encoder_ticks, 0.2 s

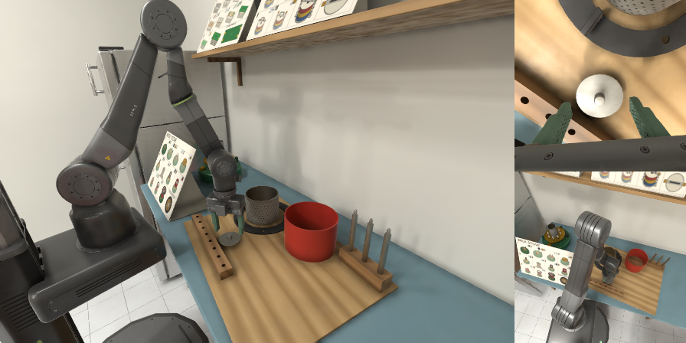R joints 24 42 115 0 23 -54, 349 -200 57, 0 0 -100, 49 -87 0, 74. Torso joints 500. Base. Camera -14 -732 520, 63 67 -39, 72 -70 -4
2321,2528,3356,2049,2308,1438,74,500,0,0,2048

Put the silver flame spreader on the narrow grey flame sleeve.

2320,2547,3356,2050,2291,1439,34,500,0,0,2048
